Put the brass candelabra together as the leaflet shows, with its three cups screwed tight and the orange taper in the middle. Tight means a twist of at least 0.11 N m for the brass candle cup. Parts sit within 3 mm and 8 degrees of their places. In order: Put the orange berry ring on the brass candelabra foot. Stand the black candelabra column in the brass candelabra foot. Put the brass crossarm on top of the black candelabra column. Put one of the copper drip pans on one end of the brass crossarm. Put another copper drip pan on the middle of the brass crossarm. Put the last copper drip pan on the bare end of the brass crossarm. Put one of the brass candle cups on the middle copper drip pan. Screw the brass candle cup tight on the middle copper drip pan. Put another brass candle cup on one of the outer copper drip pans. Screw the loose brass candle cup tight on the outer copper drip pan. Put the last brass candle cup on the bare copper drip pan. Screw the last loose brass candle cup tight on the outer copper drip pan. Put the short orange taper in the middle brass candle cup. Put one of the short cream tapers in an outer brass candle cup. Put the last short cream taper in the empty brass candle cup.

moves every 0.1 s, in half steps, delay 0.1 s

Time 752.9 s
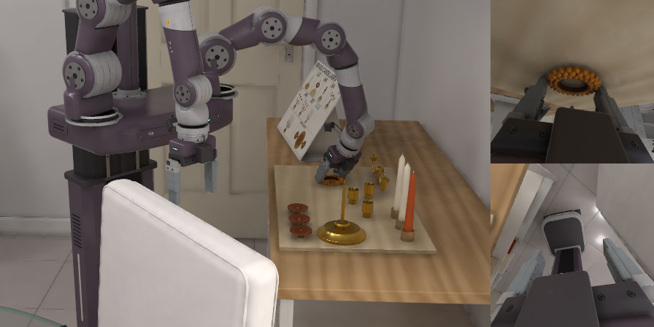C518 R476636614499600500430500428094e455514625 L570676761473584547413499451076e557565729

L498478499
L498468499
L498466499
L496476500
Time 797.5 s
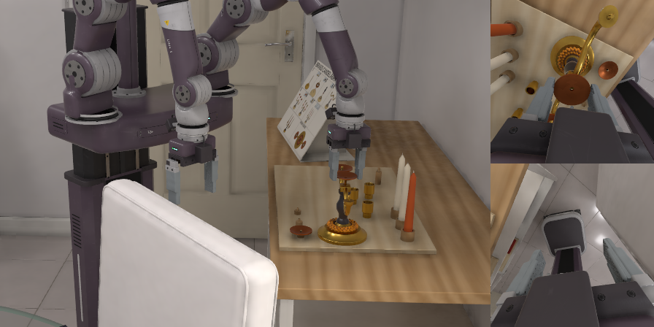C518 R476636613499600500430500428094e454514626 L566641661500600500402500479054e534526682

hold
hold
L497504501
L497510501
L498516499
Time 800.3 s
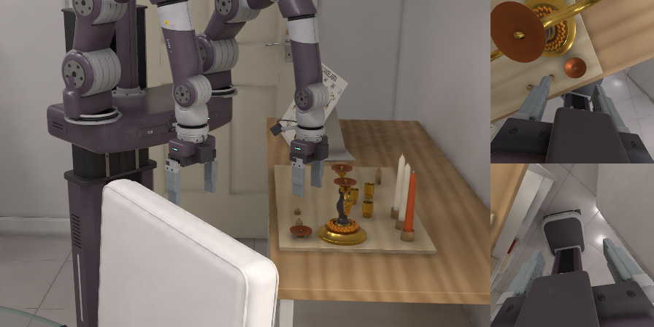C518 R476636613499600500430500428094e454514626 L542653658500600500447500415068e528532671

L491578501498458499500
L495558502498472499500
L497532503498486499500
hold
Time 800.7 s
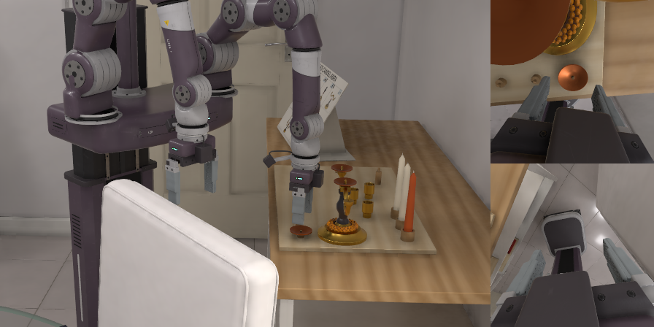C518 R476636613499600500430500428094e454514626 L541667658500600500471500404068e532542667

hold
L498498499500500500500
hold
hold
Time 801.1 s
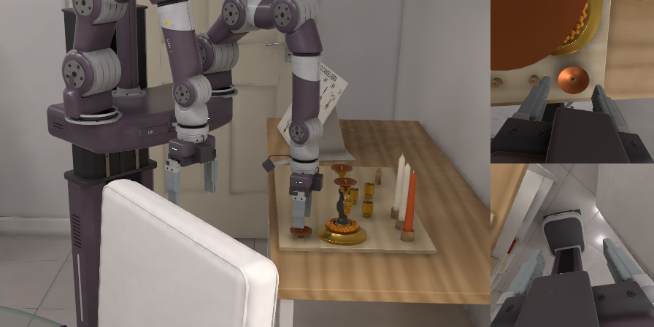C518 R476636613499600500430500428094e454514626 L540669658500600500473500404068e532543667

hold
L499498502
hold
L501498503
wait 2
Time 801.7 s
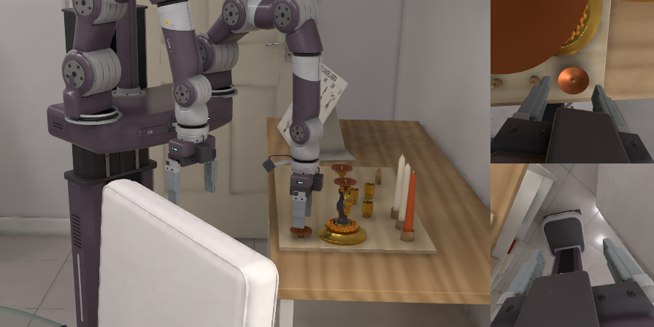C518 R476636613499600500430500428094e454514626 L541669658500600500473500404068e532543667

hold
L496516499
L494532498
L496536499
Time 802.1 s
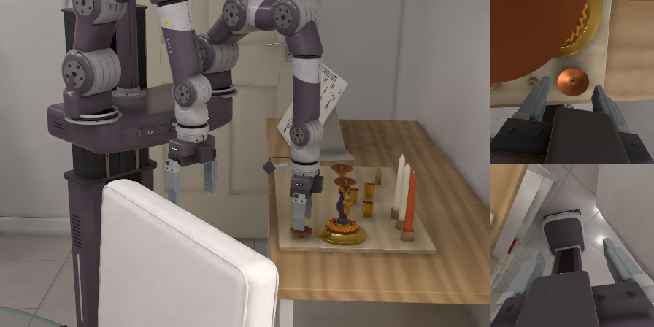C518 R476636613499600500430500428094e454514626 L540671658499600500473500404068e532544667

L498528499
L497514501
hold
hold
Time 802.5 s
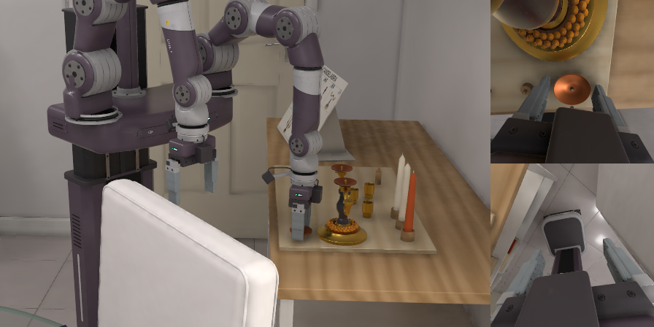C518 R476636613499600500430500428094e454514626 L540676657499600500473500404068e533550665

L499498502500500500460
L500498500500500500460
L500498500500500500460
L497498501500500500490
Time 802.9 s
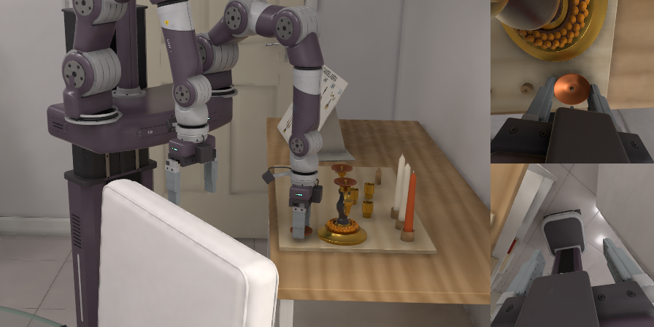C518 R476636613499600500430500428094e454514626 L540676657499600500473500404053e533550665

L497498501501500498490
L497490501499500497490
L497480501
L500470500500500500500
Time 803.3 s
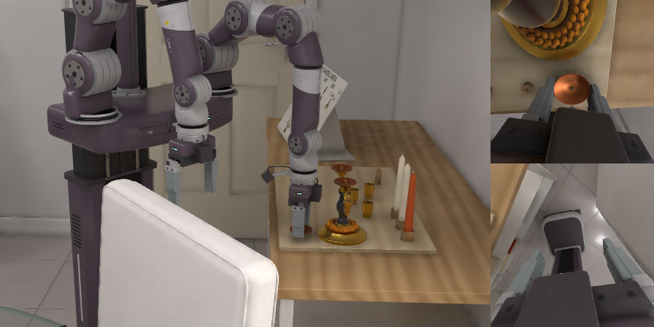C518 R476636613499600500430500428094e454514626 L540674657501600499473500404053e533548665

L499470502
L499478502
hold
hold
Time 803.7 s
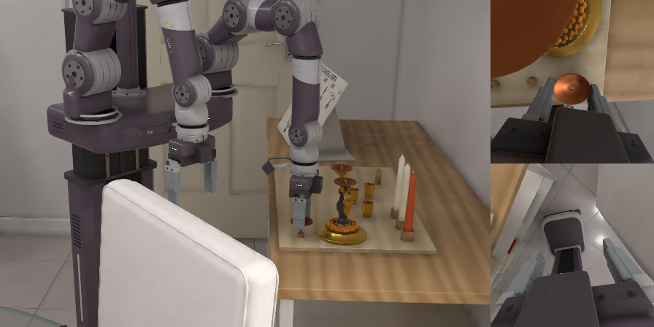C518 R476636613499600500430500428094e454514626 L540670657500600500473500404053e532544666

hold
hold
L500474496
L502446488
L509422471
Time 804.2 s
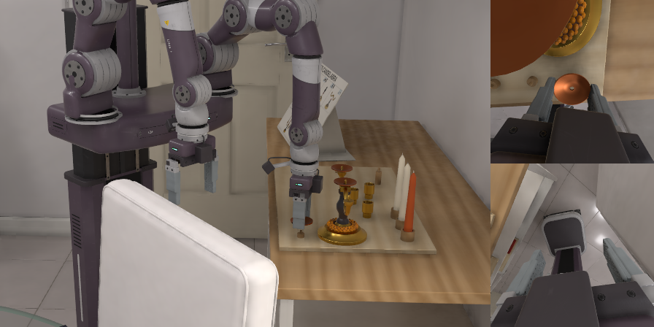C518 R476636613499600500430500428094e454514626 L541667657500600500473500404053e531540667

L519412454500502500500
L532410442
L543414435502502501500
L558422436
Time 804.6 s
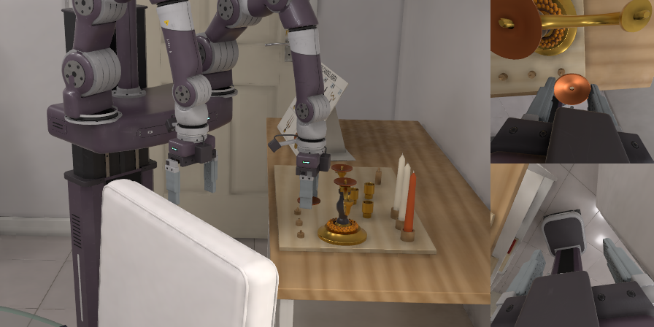C518 R476636613499600500430500428094e454514626 L544651649500600499472500404053e526530669

L571432441500502500500
L586446451
L593464462498502499500
L579492478
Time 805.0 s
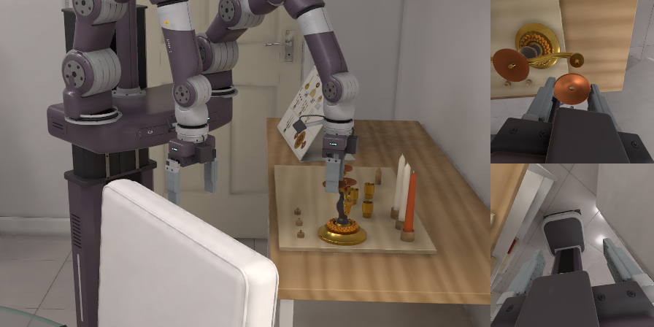C518 R476636613499600500430500428094e454514626 L561636635499600500471500404053e529530670

L557516491
L529518498
hold
hold
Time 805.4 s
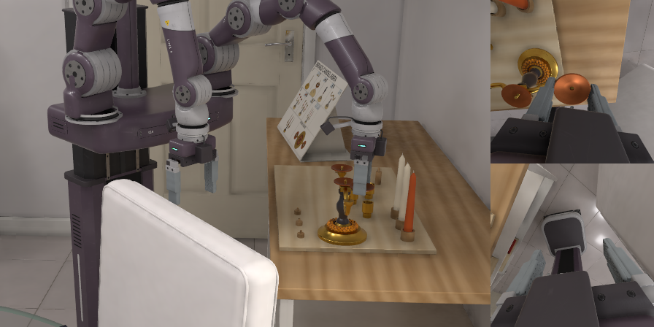C518 R476636613499600500430500428094e454514626 L572638633499600500470500405053e534535669

hold
hold
hold
hold
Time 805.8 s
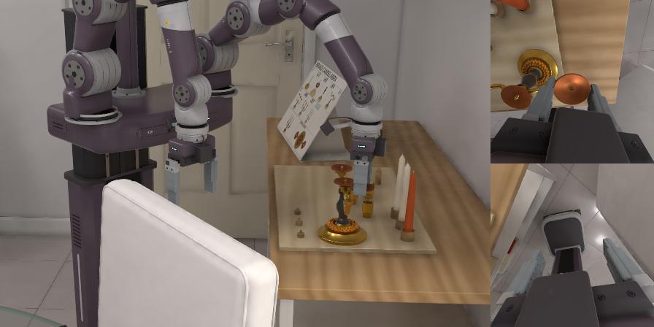C518 R476636613499600500430500428094e454514626 L571638633500600499470499405053e534535669

L498498499
hold
hold
hold
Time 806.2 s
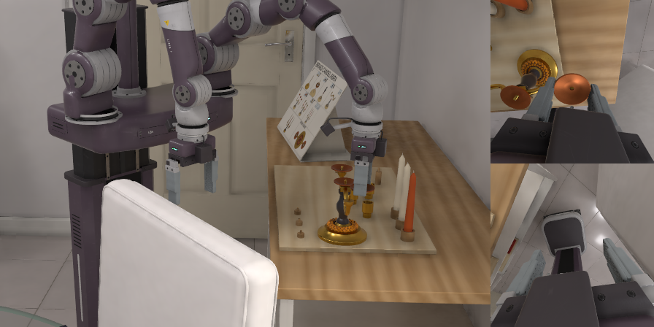C518 R476636613499600500430500428094e454514626 L571638633500600499470499405053e534535669

L481502506
L463506508
L460510509
L470510506
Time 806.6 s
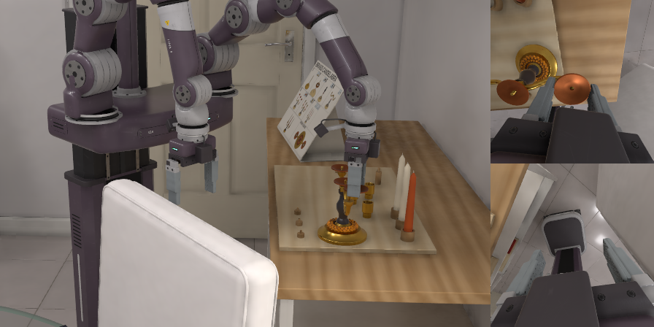C518 R476636613499600500430500428094e454514626 L566639634500600499470499405053e531533669

L483508505
hold
hold
hold
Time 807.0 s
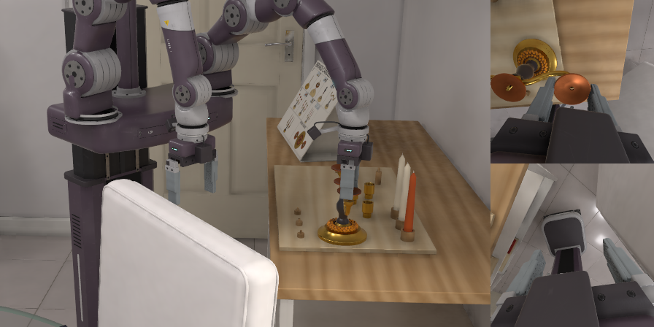C518 R476636613499600500430500428094e454514626 L564641634500600500470499405053e531533668

hold
hold
L497496501
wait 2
L497498501
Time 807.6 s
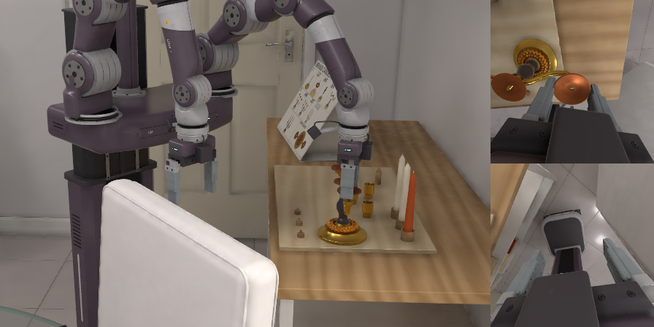C518 R476636613499600500430500428094e454514626 L564640634500600499470499405053e531533668

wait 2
L499504502
L499512502
L497518501
L498520499
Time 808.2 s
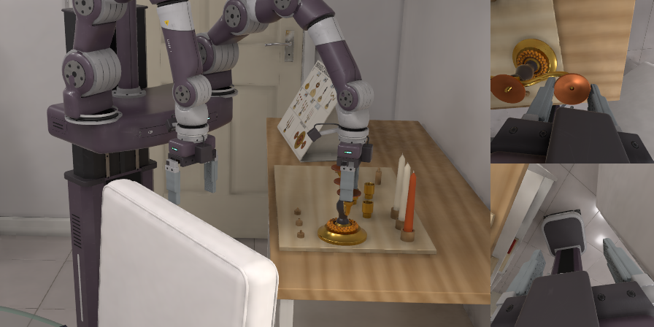C518 R476636613499600500430500428094e454514626 L564642634500600500470500405053e531534668

hold
L499502502
hold
hold
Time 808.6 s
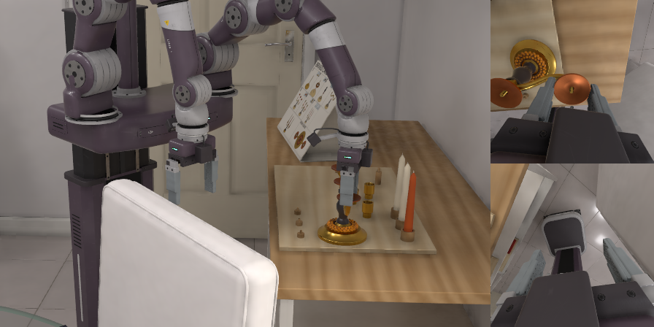C518 R476636613499600500430500428094e454514626 L564645634500600499470499405053e532536667

L497500501500500500515
hold
hold
hold
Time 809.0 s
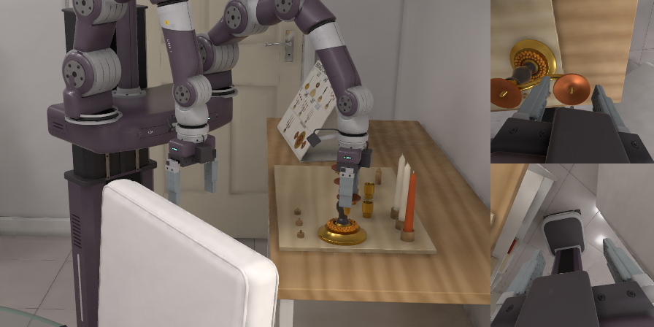C518 R476636613499600500430500428094e454514626 L564645634500600499470499405068e532536667

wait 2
L500484500
L503470503
L520462520
L540466541500496500476
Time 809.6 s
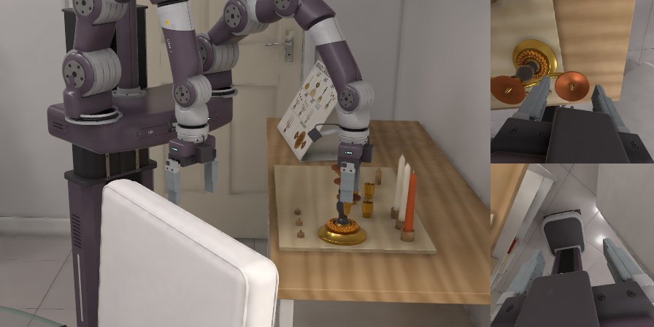C518 R476636613499600501430500428094e454514626 L565641635500600499470499405068e531534668

L555484563502482501500
L562504581502466501500
L558518590500452500500
L550526595501446498500
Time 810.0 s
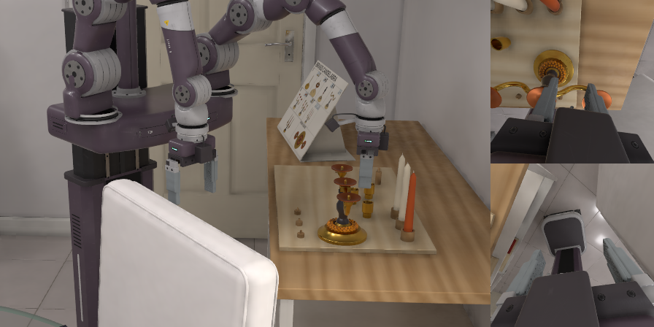C518 R476636613499600501430500428094e454514626 L579640651499600499492499400044e539533679

L540532598501442498500
L531536599501440498500
L523542600501440498500
L514546599502440501500
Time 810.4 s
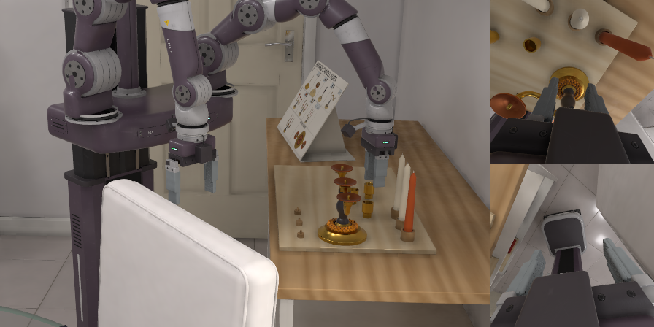C518 R476636613499600501430500428094e454514626 L586646669500600499528499404044e545535687

L504554598502444501500
L498556591501448498500
L492556567501460498500
L490548543501472498500
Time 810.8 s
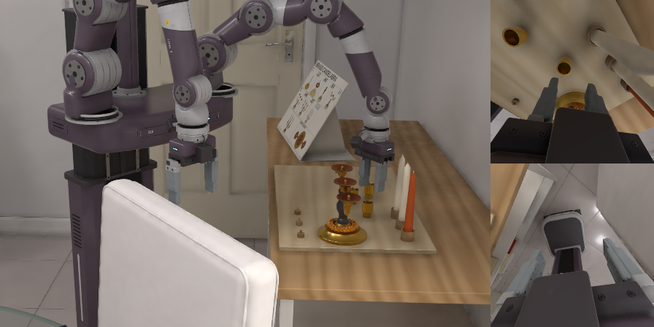C518 R476636614499600500430500428094e454514626 L588658688499600499563500422044e551541697

L492528521503486499500
L495508507
hold
hold
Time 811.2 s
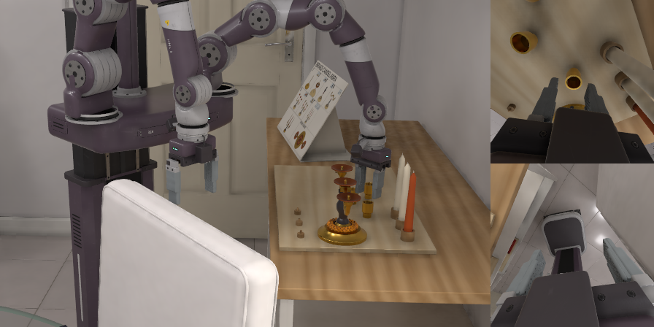C518 R476636613499600500430500428094e454514626 L587663692500600500570500428044e554546700

L499520497
L501540496
L501544496
L499536497
